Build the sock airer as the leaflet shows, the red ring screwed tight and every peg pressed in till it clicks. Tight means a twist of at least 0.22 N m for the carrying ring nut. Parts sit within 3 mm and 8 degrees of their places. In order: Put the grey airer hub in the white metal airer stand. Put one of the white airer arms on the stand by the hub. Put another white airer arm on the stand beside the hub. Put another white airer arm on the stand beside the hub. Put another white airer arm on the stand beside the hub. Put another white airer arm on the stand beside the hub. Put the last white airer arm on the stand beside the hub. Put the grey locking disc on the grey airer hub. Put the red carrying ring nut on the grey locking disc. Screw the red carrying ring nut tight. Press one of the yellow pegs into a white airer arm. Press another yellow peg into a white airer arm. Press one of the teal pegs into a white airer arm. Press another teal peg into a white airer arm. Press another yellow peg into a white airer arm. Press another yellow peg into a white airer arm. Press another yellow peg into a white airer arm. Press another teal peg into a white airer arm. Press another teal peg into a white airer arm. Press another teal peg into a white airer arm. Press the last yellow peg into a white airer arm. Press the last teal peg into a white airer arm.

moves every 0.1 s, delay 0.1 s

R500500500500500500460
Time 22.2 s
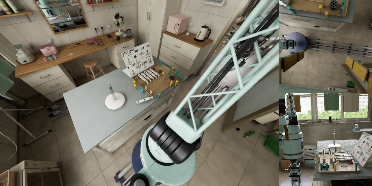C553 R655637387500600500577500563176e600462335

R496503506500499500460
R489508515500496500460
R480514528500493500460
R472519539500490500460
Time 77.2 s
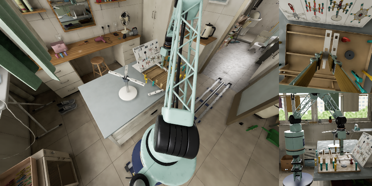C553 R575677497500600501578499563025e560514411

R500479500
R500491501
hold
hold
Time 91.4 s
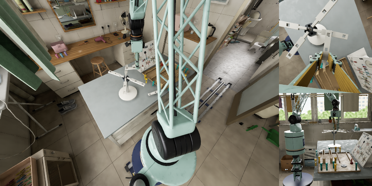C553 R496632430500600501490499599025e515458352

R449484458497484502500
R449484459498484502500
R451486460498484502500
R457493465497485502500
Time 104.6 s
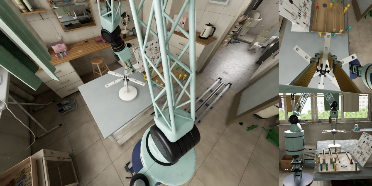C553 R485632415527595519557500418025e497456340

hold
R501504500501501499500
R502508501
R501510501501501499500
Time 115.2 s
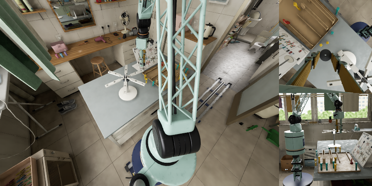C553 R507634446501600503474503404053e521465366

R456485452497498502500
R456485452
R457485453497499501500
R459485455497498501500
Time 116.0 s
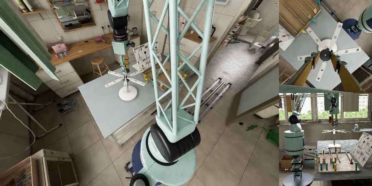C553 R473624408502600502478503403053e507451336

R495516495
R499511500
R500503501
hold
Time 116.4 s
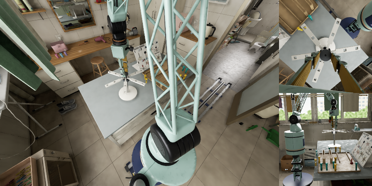C553 R471629405500600500478500403053e505453338

hold
hold
hold
R500504500500499500500
R500508500
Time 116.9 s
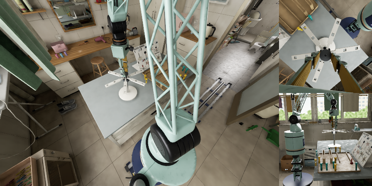C553 R471628405500600500478500403053e505453338

R500511501500499500500
R500511500
R500511500501500500500
R500511500
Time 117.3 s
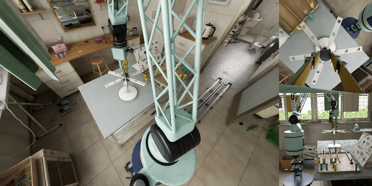C553 R471633405500600500479500402053e503455341

hold
R500502500
hold
hold
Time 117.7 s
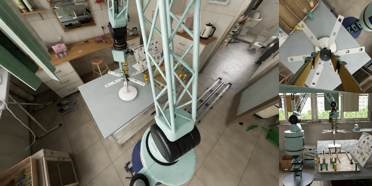C553 R471636405500600501479501402053e502456343

R500500500500500500514
R500500500500500500512
hold
hold
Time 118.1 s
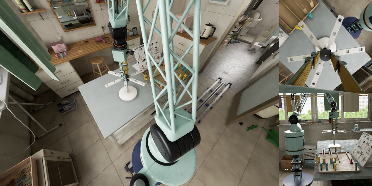C553 R471636405500600501479501402053e502456343

hold
hold
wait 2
R501488502
R505476506500498500500
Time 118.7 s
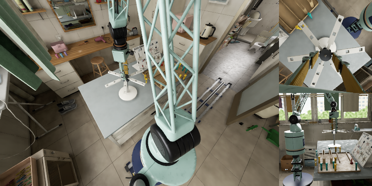C553 R471636405500600501479501402065e502456343

R514474516500488500500
R523482527499477500460
R530492535499471499460
R534497537500470499460
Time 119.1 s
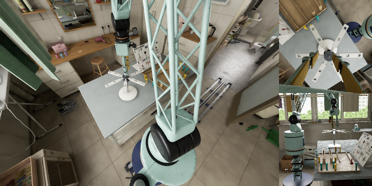C553 R477626412500600501497501400064e508453340

R535499539500470499500
R536499540501469499500
R536499540501468499500
R536500540501468499500
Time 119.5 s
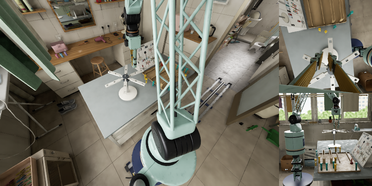C553 R491625429499600499543500410024e515457349

R536501541502469499500
R537503540502468499500
R537504540502467498500
R536507541502467498500
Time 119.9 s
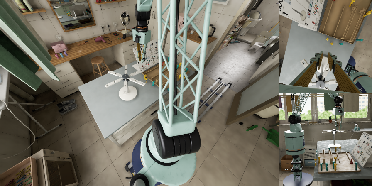C553 R505624445499600499577500436024e522462361

R536509540502467499500
R536511541502467499500
R537513541502466499500
R537515541502466499500
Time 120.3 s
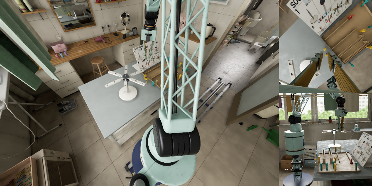C553 R522628465499600498599501489024e530470373

R537518540502466499500
R536521540502465499500
R535523540502466499500
R535525540503466499500
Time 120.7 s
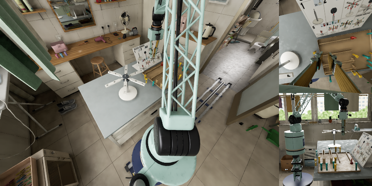C553 R536634480499600498594502535024e538483388

R536527540503465499500
R536528540503464499500
R537530541503464499500
R537531541503464499500
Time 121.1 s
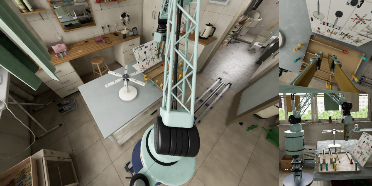C553 R554646500500600497557502582024e546499402

R537530541503464499500
R536530541503464499500
R534531539503465499500
R530534534503469499500
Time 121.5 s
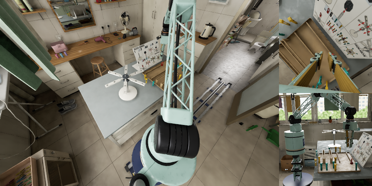C553 R568657516500600497512503599024e555520416

R523534526503476499500
R513529515503488499500
R504521505503497499500
R500511501
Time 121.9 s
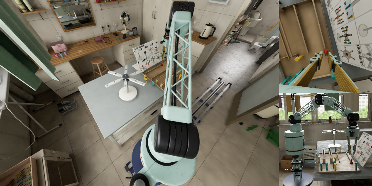C553 R579670529500600497470502596024e561540424

hold
hold
hold
hold
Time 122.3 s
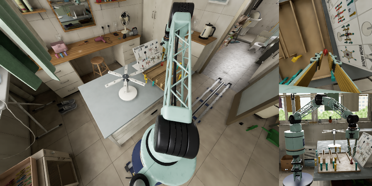C553 R580674529501600500470501595024e561540424

R500511499
R500522499500500501500
R500529500
R500528500
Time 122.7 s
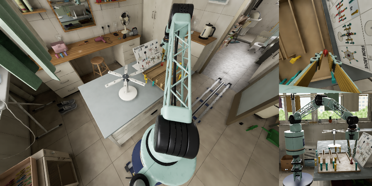C553 R580679529500600500470500595024e562542425

R499522500
R500515500501500500500
R500507499
hold
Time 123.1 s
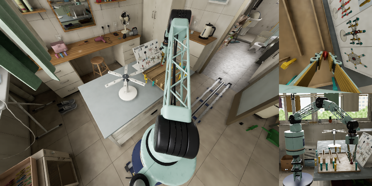C553 R579688529500600500470500595024e562548427

R500500500
R500500500500500500476
hold
R500500500
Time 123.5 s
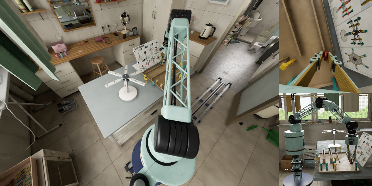C553 R580689529500600500470500595024e562548427

hold
hold
hold
hold
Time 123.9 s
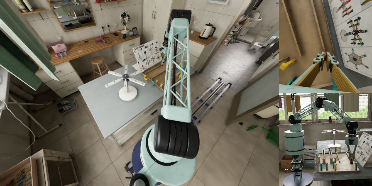C553 R580689529500600500470500595007e562548427

hold
R500487500
R500473500
R500461500
R500459501
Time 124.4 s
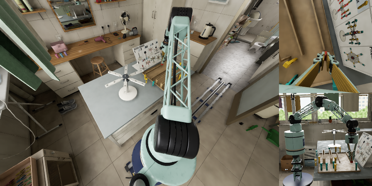C553 R580686529500600500470500595007e562544425

R500467500
R500477500
R500491500
R500497500
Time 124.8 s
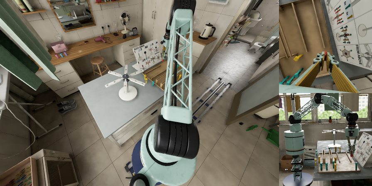C553 R580669529500600501470499595007e561536422

hold
hold
R492496491500497500500
R482491480500494500500
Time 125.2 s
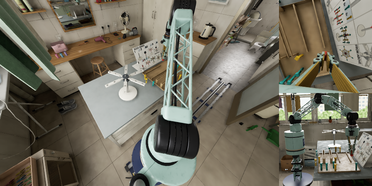C553 R580668529500600500470500595007e561536423

R471484468501491500500
R463482459500488500500
R459480453498486500500
R458479453497486500500
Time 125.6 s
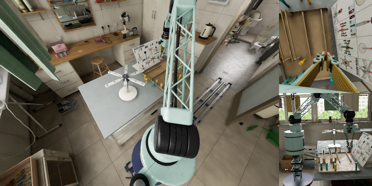C553 R568663516500600503457497590007e555517414

R459479453497486500500
R459479453496485501500
R458479453496485501500
R458480454496486501500
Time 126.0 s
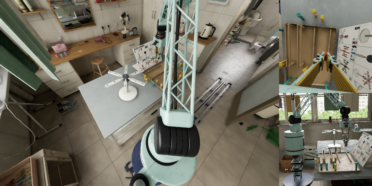C553 R550654495501600504438498578007e544496400

R458480453497486501500
R459480454497486501500
R458480453497486501500
R458480454497485501500
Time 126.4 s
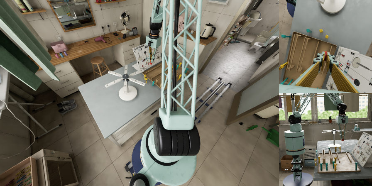C553 R531645474501600503422498563007e533480385

R458480454497485501500
R458479453497486501500
R459480454497486501500
R459480454497486501500
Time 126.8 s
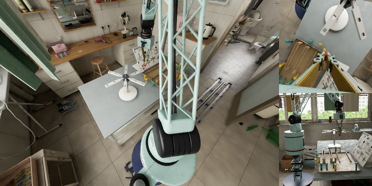C553 R513636453501600503410499544007e523467368

R458480454497485501500
R457480454497485501500
R458480454497486501500
R458480454497486501500
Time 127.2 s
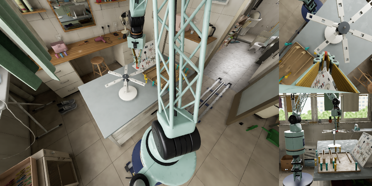C553 R494627432501600503403500523007e515457351

R460480456497486501500
R463484460497487501500
R470493468497490502500
R479502478497493502500
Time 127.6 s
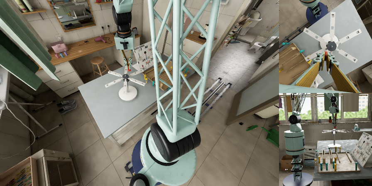C553 R477619412501600503400501502007e510450334

R489511489497496502500
R495516496
R498511501
hold
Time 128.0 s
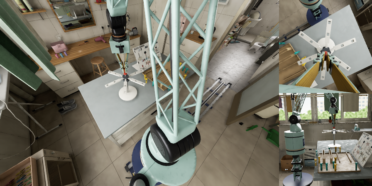C553 R472622405500600501400500495007e507451334

hold
hold
hold
hold
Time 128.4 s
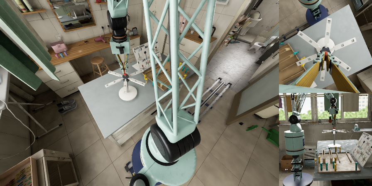C553 R471624405499600501400499495007e507451334

R499504501
R499508501499500499500
R500510501
R500509500
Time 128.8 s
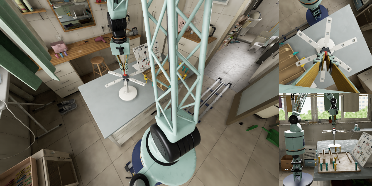C553 R471625405500600500400500495007e506452336

R500505500
hold
hold
R500501500501517500500
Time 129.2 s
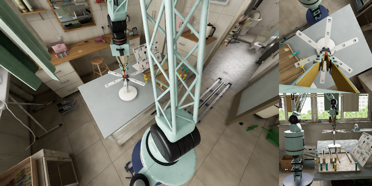C553 R471628405500600499400500495007e505453338

R500501501500534500500
R500501501500540500500
R500501500501540500500
R500501501500540500500
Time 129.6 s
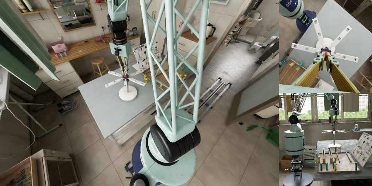C553 R471628405500600499407500536007e505453338

R500501501500540499500
R500501501501540499500
R500501501501540500500
R500501501500540499500
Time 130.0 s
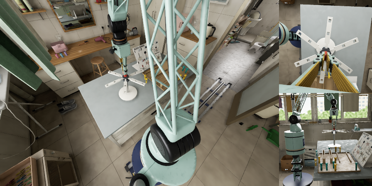C553 R471628405500600500445500583007e505453338

R500501501500540499500
R500501501501540499500
R500501500501540499500
R500501501500540499500
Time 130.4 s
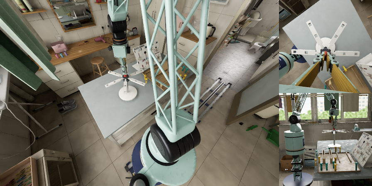C553 R471628405500600500511500599007e505453338

R500501501500540499500
R500501501500540499500
R500501500500540499500
R500501500500540500500
